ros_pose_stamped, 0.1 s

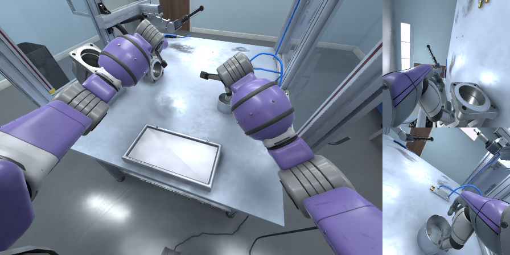R 644 35 74, 21 -1 -98, 97 -10 21, 21, tips 17 22 106, 17 72 107, 6 44 74, -10 40 66. L 732 405 133, 27 67 -69, -96 23 -15, 23, tips 16 -21 107, 17 -73 108, 6 -43 74, -10 -40 66. Camera 151 25 430, 60 21 -77, 33 -94 0
right_pose: {position: {x: 0.6443, y: 0.0353, z: 0.0740}, orientation: {x: 0.738, y: 0.666, z: 0.073, w: 0.076}}
right_gripper: {position: 0.0209}
right_thumb: {thumb_x: 0.0167, thumb_y: 0.0219, thumb_z: 0.1064}
right_index: {index_x: 0.0166, index_y: 0.0720, index_z: 0.1074}
right_middle: {middle_x: 0.0064, middle_y: 0.0436, middle_z: 0.0741}
right_ring: {ring_x: -0.0099, ring_y: 0.0401, ring_z: 0.0658}
left_pose: {position: {x: 0.7318, y: 0.4053, z: 0.1332}, orientation: {x: -0.591, y: 0.705, z: 0.185, w: 0.347}}
left_gripper: {position: 0.0228}
left_thumb: {thumb_x: 0.0163, thumb_y: -0.0205, thumb_z: 0.1066}
left_index: {index_x: 0.0166, index_y: -0.0733, index_z: 0.1077}
left_middle: {middle_x: 0.0062, middle_y: -0.0434, middle_z: 0.0741}
left_ring: {ring_x: -0.0097, ring_y: -0.0404, ring_z: 0.0658}

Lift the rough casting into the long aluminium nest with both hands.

right_pose: {position: {x: 0.6281, y: 0.0392, z: 0.0832}, orientation: {x: 0.734, y: 0.666, z: 0.102, w: 0.087}}
right_gripper: {position: 0.0213}
right_thumb: {thumb_x: 0.0162, thumb_y: 0.0225, thumb_z: 0.1062}
right_index: {index_x: 0.0160, index_y: 0.0714, index_z: 0.1073}
right_middle: {middle_x: 0.0064, middle_y: 0.0436, middle_z: 0.0737}
right_ring: {ring_x: -0.0099, ring_y: 0.0401, ring_z: 0.0659}
left_pose: {position: {x: 0.7317, y: 0.4054, z: 0.1336}, orientation: {x: -0.591, y: 0.705, z: 0.185, w: 0.347}}
left_gripper: {position: 0.0227}
left_thumb: {thumb_x: 0.0167, thumb_y: -0.0202, thumb_z: 0.1063}
left_index: {index_x: 0.0165, index_y: -0.0738, index_z: 0.1075}
left_middle: {middle_x: 0.0062, middle_y: -0.0432, middle_z: 0.0739}
left_ring: {ring_x: -0.0097, ring_y: -0.0404, ring_z: 0.0659}
